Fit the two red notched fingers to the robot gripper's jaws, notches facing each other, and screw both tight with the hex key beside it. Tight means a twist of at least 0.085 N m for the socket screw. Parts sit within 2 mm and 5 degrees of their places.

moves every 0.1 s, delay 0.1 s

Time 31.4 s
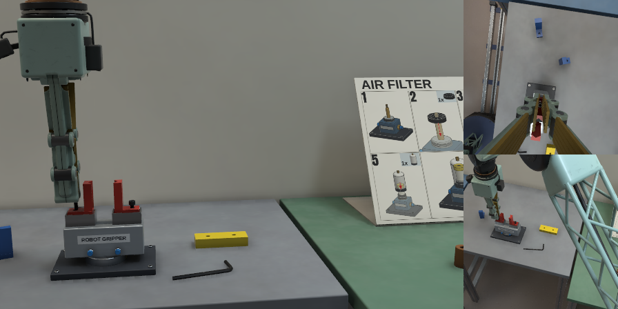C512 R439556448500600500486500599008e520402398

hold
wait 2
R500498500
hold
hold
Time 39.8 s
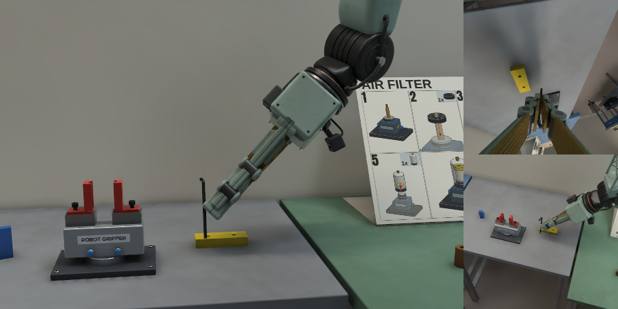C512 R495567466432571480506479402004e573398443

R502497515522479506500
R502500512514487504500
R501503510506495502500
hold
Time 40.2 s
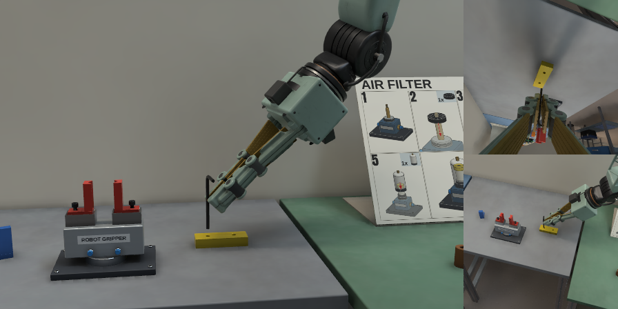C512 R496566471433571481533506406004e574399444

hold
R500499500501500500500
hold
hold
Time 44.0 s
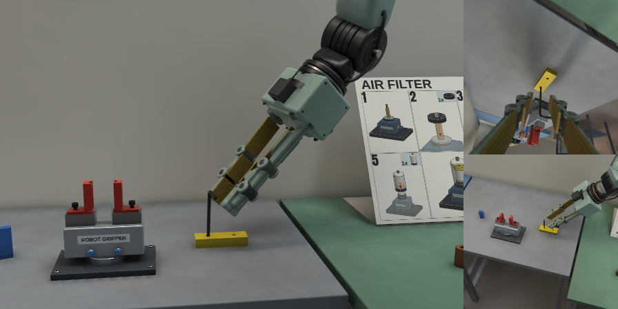C512 R499565474439575475548510413040e575398445

R502484500514470488500
R501484500517468487500
R500483499520465487500
R497483498522464488500
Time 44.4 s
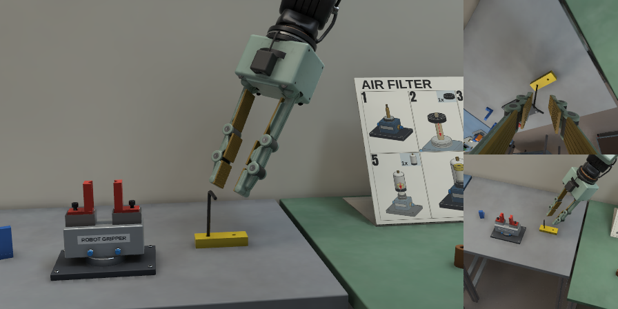C512 R501557474464588470582515445040e569392435

R494484496524465489500
R490487492525466491500
R486490489525467492500
R484495489523470494500
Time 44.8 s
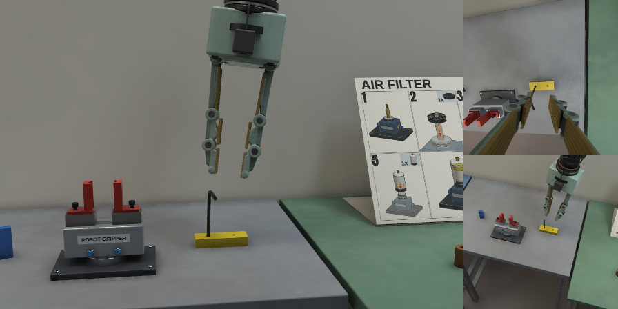C512 R499551472488599489599512498040e560383418

R483499488519477496500
R487503490512486498500
R491506493505494499500
hold
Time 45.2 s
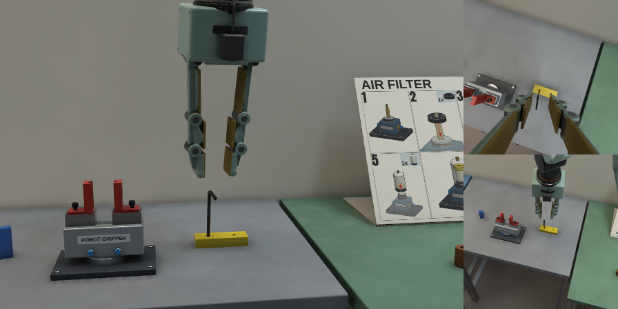C512 R492550468493599513594502534040e554378404

hold
hold
R500501500500500500490
R499504500501501500500
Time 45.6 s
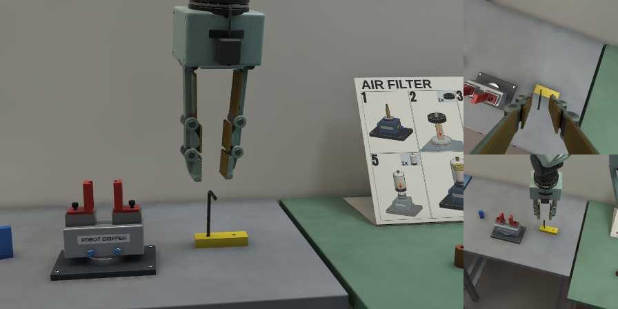C512 R491551467494599514594501535040e553378403

R499508501
R499514501502501499500
R499518502502502499500
R498518502
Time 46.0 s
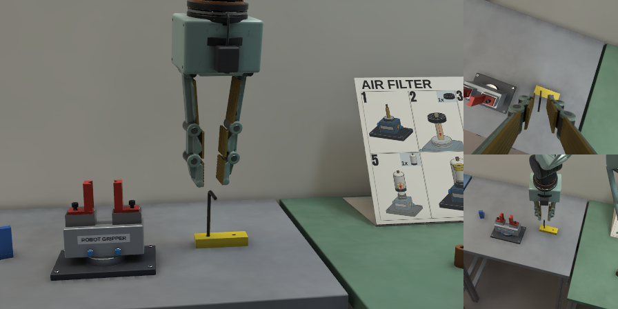C512 R491555467494599515594500534030e550380404

R498515502
R499511501
R500506501500500500470
hold
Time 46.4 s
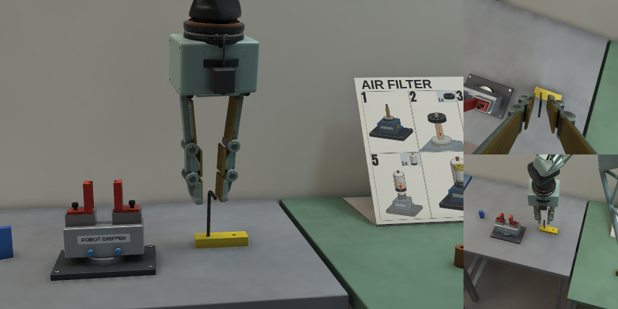C512 R490562468495599516595499532030e547384407

R500500500
hold
hold
hold
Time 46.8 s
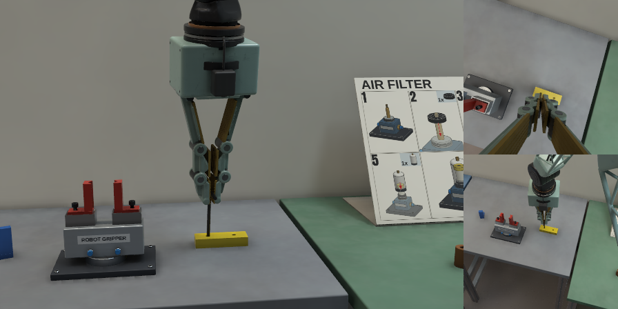C512 R491562468495599516595499532004e547384407

hold
R500498500
R500495500
R500491499
R499489500
R499490502
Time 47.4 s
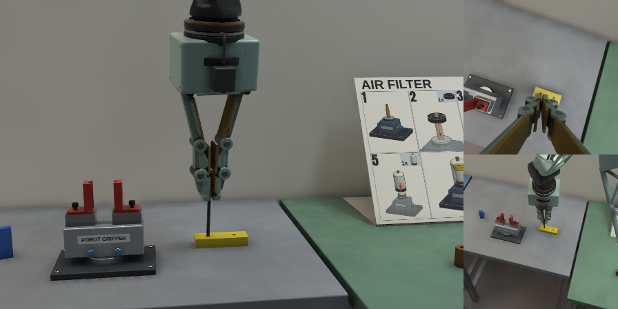C512 R491559468495599516595499532004e548382406

R498493504
R498496504
R499497503
hold
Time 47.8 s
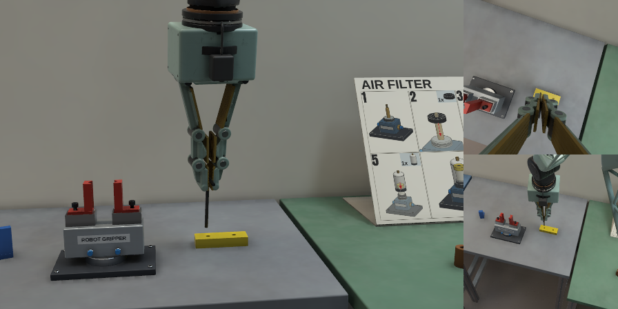C512 R490556469495599516595499532004e549382406

hold
hold
R497494497500499500500
R491487493499497499500
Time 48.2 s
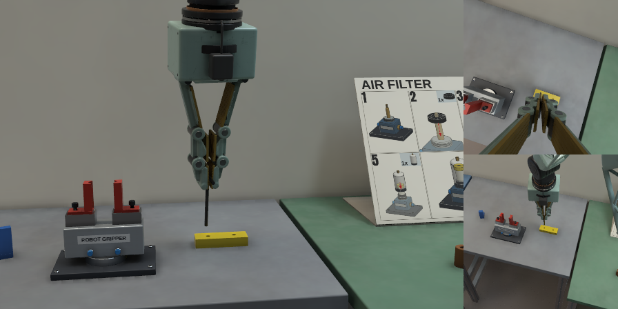C512 R489555469495599516594500533004e549381405

R478478485497490498500
R466474477495484498500
R460472472493480496500
R459473472491478496500
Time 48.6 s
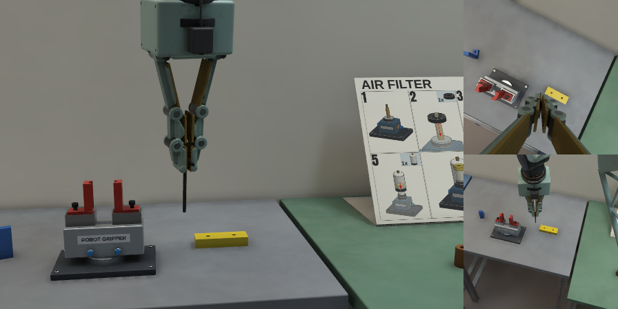C512 R477544460496599510585498552004e546380399

R461476475492480496500
R466481479494485498500
R476490486496492500500
R487500493
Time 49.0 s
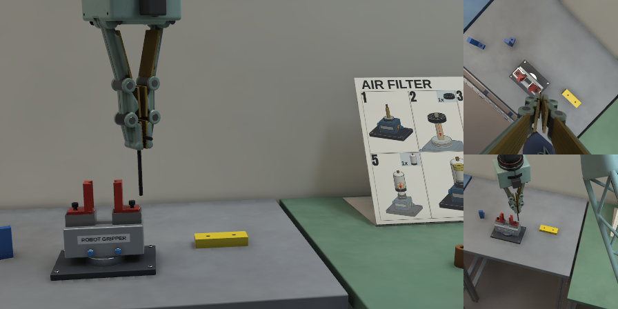C512 R463536452500600502572498569004e541382396

R495503498
hold
R500500500
hold
